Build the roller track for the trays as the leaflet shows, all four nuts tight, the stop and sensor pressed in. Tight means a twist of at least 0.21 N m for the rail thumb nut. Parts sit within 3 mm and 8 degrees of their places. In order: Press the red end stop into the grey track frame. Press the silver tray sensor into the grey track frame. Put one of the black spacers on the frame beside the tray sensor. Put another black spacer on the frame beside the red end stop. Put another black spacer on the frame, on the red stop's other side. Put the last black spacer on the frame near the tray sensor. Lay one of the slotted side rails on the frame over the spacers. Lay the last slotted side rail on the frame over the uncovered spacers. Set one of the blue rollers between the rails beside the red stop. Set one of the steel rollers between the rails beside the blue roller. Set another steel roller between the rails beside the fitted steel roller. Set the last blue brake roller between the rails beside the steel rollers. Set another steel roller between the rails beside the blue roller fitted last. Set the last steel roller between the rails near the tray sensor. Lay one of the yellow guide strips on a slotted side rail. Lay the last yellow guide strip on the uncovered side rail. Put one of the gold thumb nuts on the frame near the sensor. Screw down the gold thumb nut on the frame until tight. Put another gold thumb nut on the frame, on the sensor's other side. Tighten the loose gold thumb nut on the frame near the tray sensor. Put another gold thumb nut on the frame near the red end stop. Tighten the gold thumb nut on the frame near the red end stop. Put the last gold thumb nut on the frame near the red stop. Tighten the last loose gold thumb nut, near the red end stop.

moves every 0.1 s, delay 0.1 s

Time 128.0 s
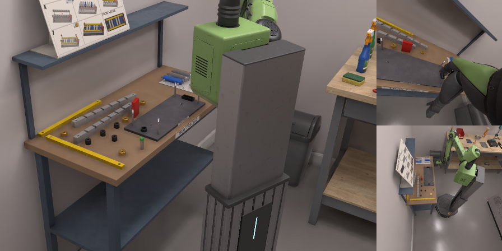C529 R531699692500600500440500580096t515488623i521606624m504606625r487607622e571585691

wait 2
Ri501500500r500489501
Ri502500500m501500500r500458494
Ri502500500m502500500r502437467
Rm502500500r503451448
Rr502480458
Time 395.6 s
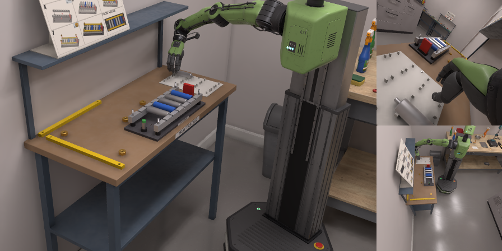C529 R503725798497599485466485407033t515522624i521571626m504571625r487571621e551652780

R513501525502512500500
R509505516502508500500
R505507508502504500500
R502507503502502500500
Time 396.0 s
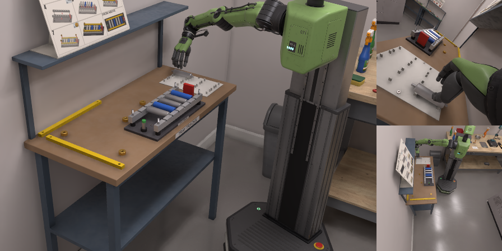C529 R509726808496599488452488413033t515522624i521571626m504571625r487571621e554655781

R501505501
hold
hold
hold
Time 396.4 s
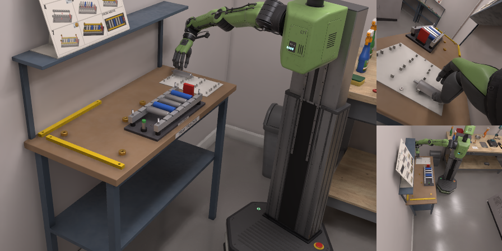C529 R509727809496599490451489414033t515522624i521571626m504571625r487571621e555656781

hold
R499504499502500499500
R499509499504500498500
R500512499504500498500
R500512499504501498500
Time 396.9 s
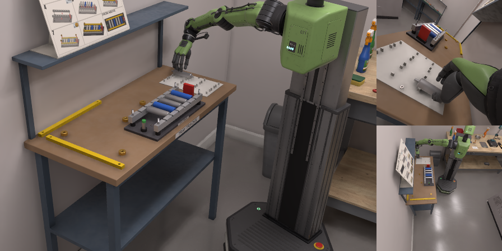C529 R509731809498600494450493413033t515522624i521571626m504571625r487571621e555654782

R500512499504501499500
R500511499504500499500
R500509499504500499500
R499505500
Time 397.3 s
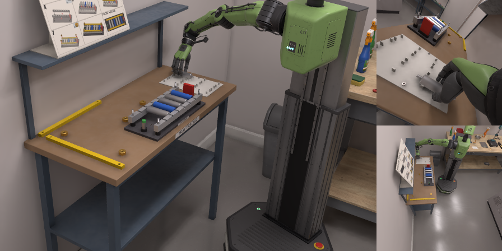C529 R509736808500600499450499414033t515522624i521571626m504571625r487571621e555653783

R500502500
hold
R500500500500500500500
Rt500505500i500494500m500496500r500496500
Rt500506500m500495500r500495500
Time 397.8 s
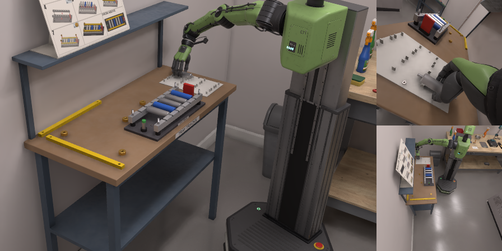C529 R509736809500600500449500414033t515523624i521571626m504571625r487571621e555653783

Ri500493500m500495500r500495500
Rt500502500i500499499m500495500r500495500
Rt500505499i500495499m500499500r500498500
Rt501516495i499490497m500497498r500498499
Rt502526491i499484495m500494497r501496499
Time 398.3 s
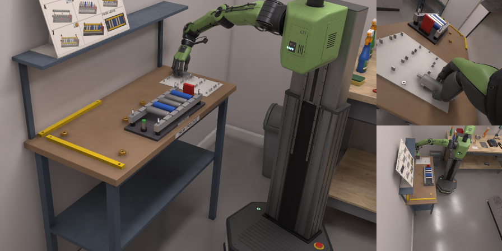C529 R509736808500600500450500414024t515526625i521565626m504566626r487566622e555653783

Rt503529489i499483494m500492496
Ri499482494m500492497
Rt503527490r500495498
hold
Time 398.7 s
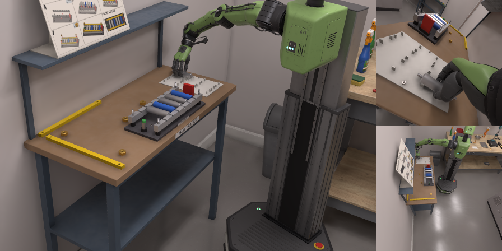C529 R509736809500600500450500414021t515529624i521565626m504566625r488566622e555653783

hold
R500487500496499501500
R497475497492499501500
R487480481491498498500
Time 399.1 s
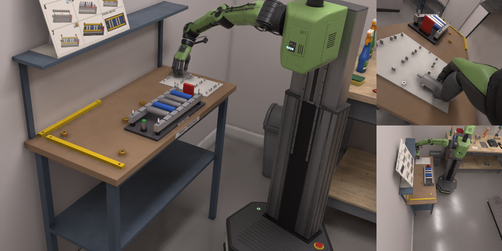C529 R508733808499600496451496413021t516528624i520565626m504565625r487564621e554653782

R478491463493498495500t501527490r500498500
R473499454495498494500
R473502453497499494500
R475502454498500495500r501496499
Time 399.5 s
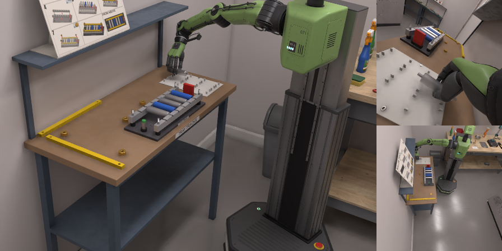C529 R498730793506599487452491413021t516528624i520565626m504565625r487565621e547649779

R476502454498501497500
R475501454499501498500
R474499453500502499500
R474498453500502500500
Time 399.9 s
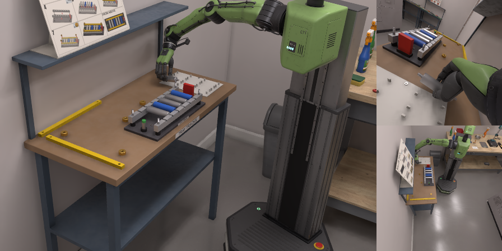C529 R487730774511598485451492413021t516528624i520565626m504565625r488564621e541644775

R475497453500502501500
R476495454500502502500
R477493453500503502500
R479492453499503502500
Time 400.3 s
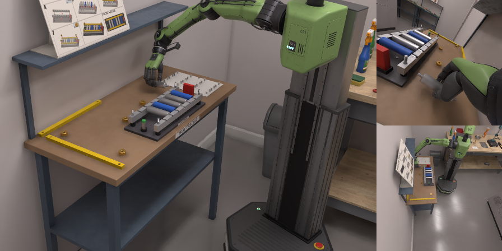C529 R475729754509598485448492415021t516528624i520565626m504565625r488564621e534639771

R482490452499503503500
R484488451499502503500t500527490i500482494
R488486450498502503500
R492486450498502503500
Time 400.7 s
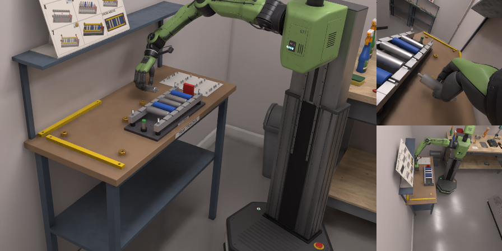C529 R467725734506598484445489417021t516528624i521565626m504565625r488564621e530634767

R495484450498502503500
R499483450498501503500
R504482450498500503500
R508482451498499503500
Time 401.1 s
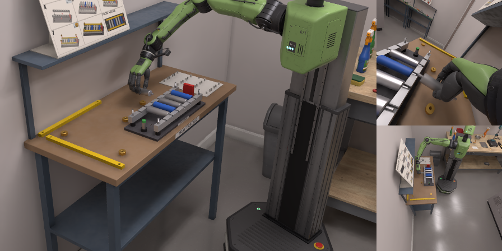C529 R464718712501598481444485418021t515528624i521565626m504565625r488564621e526628762

R512481452499498503500
R516481453500497503500
R520481455501497503500
R522480456501497503500
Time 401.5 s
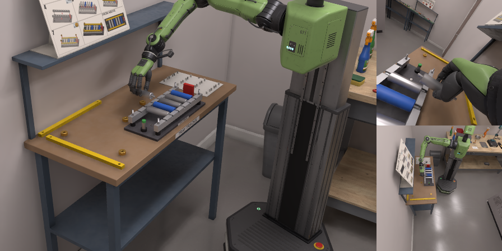C529 R468711691498598481448483417021t515528624i521565626m504565625r488564621e522620757

R524480460502497504500
R521484468502497503500
R517487477501498502500
R509493488500499501500
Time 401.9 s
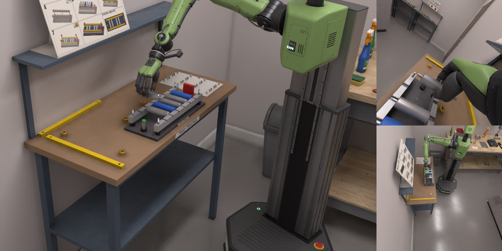C529 R476703675494599484452483414021t515528624i521565626m504565625r488564621e520611750

R503496497
hold
hold
R500501499
